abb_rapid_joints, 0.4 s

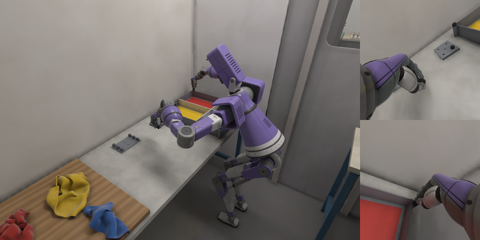R joints 126 55 -97 66 73 -52 36, 684 -422 900, 5 0 -100, 96 -29 5, 0, tips 15 48 122, 22 50 125, 7 49 125, -13 51 122. L joints 101 80 -59 119 70 -70 38, 501 324 931, -1 0 -100, -100 4 1, 11, tips 15 -33 124, 21 -60 125, 4 -59 126, -13 -54 122. Torso joints 328. Base. Camera -372 1278 1760, 50 -69 -52, -82 -57 -2
T_ROB_R: MoveAbsJ [126.4,55.4,-96.8,66.1,72.6,-52.3,35.5], vmax, fine, tool0;
T_ROB_R: g_MoveTo 0.0;
T_ROB_R: Set_thumb [15.1,47.6,122.2];
T_ROB_R: Set_index [22.4,50.3,125.4];
T_ROB_R: Set_middle [7.0,49.3,124.8];
T_ROB_R: Set_ring [-12.8,50.6,121.7];
T_ROB_L: MoveAbsJ [100.9,80.1,-59.0,119.4,69.6,-70.3,38.0], vmax, fine, tool0;
T_ROB_L: g_MoveTo 11.2;
T_ROB_L: Set_thumb [15.1,-33.3,124.5];
T_ROB_L: Set_index [20.6,-60.3,125.3];
T_ROB_L: Set_middle [4.4,-58.7,125.7];
T_ROB_L: Set_ring [-12.9,-53.9,122.1];
Set_torso [327.9];
Set_base [0.0,0.0,0.0];

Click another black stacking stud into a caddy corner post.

T_ROB_R: MoveAbsJ [125.9,54.2,-96.7,64.3,73.8,-54.3,33.7], vmax, fine, tool0;
T_ROB_R: Set_thumb [20.2,76.9,105.1];
T_ROB_R: Set_index [18.3,29.2,114.3];
T_ROB_R: Set_middle [5.3,39.9,119.5];
T_ROB_R: Set_ring [-12.8,50.9,121.7];
T_ROB_L: MoveAbsJ [101.1,79.9,-58.9,119.3,69.5,-70.6,38.0], vmax, fine, tool0;
T_ROB_L: g_MoveTo 0.1;
T_ROB_L: Set_thumb [16.7,-52.5,118.1];
T_ROB_L: Set_index [20.6,-48.3,121.0];
T_ROB_L: Set_middle [4.7,-50.7,121.9];
T_ROB_L: Set_ring [-12.9,-54.3,121.6];
Set_base [-0.1,0.0,0.0];
